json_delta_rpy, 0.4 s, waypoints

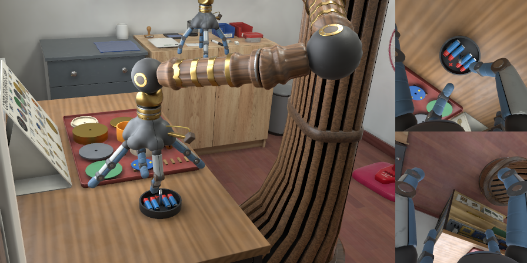R 297 -498 161, 0 0 -100, 0 100 0, 195, tips 0 -110 179, 109 0 179, 0 109 179, -109 0 179. L 535 510 79, 0 0 -100, -32 95 0, 57, tips 0 38 179, 146 0 158, 0 -38 179, -146 0 158. Base. Camera 520 1506 681, -10 -90 -42, -100 9 4

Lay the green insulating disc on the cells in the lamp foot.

{"right": {"position": {"x": 0.9, "y": -0.8, "z": -0.8}, "rotation": {"roll": 0.1, "pitch": 0.1, "yaw": 0.0}, "thumb": {"thumb_x": 0.0, "thumb_y": 0.1, "thumb_z": 0.0}, "index": {"index_x": -0.1, "index_y": 0.0, "index_z": 0.0}, "middle": {"middle_x": 0.0, "middle_y": -0.1, "middle_z": 0.0}, "ring": {"ring_x": 0.1, "ring_y": 0.0, "ring_z": 0.0}}, "left": {"position": {"x": 21.9, "y": -27.8, "z": 12.1}, "rotation": {"roll": 0.0, "pitch": 0.0, "yaw": 6.1}, "thumb": {"thumb_x": 0.0, "thumb_y": 0.2, "thumb_z": 0.1}, "index": {"index_x": -0.2, "index_y": 0.0, "index_z": 0.2}, "middle": {"middle_x": 0.0, "middle_y": -0.2, "middle_z": 0.0}, "ring": {"ring_x": 0.1, "ring_y": 0.0, "ring_z": 0.1}}, "base": {"forward": 0.1, "left": 0.0, "turn_left": 0.0}}
